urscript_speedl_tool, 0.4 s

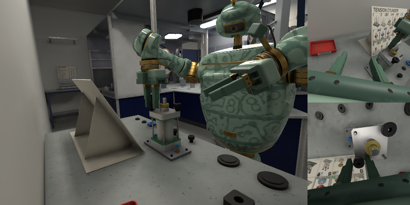R -12 110 570, 0 100 -1, 64 -1 -76, 31. L 136 54 385, -90 43 9, 10 0 99, 56. Base. Camera 1125, -1 18 98, 100 5 0

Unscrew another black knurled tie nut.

speedl(in_tool([0.000, 0.000, 0.000, 0.01, 0.01, 2.24]), a=5) # right
rq_move(182) # right
speedl(in_tool([0.000, 0.000, 0.000, 0.00, 0.00, 0.00]), a=5) # left
rq_move(126) # left
set_base([0.000, 0.000, 0.000])
